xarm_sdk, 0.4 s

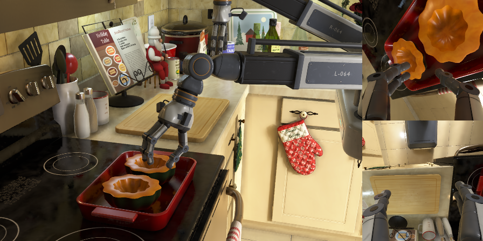R 548 -8 1213, 0 0 -100, 0 100 0, 126, tips 0 -75 146, 12 74 147, -12 74 147. L 590 512 1033, 29 35 -89, -56 -69 -45, 50, tips 0 34 145, 12 -33 147, -12 -33 147. Camera 279 1417 1477, 26 -91 -34, -96 -28 0
right.set_servo_cartesian([547.9, -7.9, 1212.5, -179.9, -0.1, -180.0])
right.set_gripper_position(850)
right.move_thumb(0.0, -74.9, 145.6)
right.move_index(11.5, 73.6, 146.8)
right.move_middle(-11.5, 73.6, 146.8)
left.set_servo_cartesian([590.2, 512.0, 1033.1, -153.2, -0.3, -39.1])
left.set_gripper_position(337)
left.move_thumb(0.0, 34.1, 145.3)
left.move_index(11.5, -33.1, 146.8)
left.move_middle(-11.5, -33.1, 146.8)

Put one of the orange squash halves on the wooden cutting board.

right.set_servo_cartesian([547.8, -7.9, 1212.5, -179.9, 0.0, -180.0])
left.set_servo_cartesian([591.8, 521.2, 1019.4, -153.2, -0.3, -39.1])
left.set_gripper_position(343)
left.move_thumb(0.0, 34.6, 146.1)
left.move_index(11.5, -33.8, 146.9)
left.move_middle(-11.5, -33.8, 146.9)
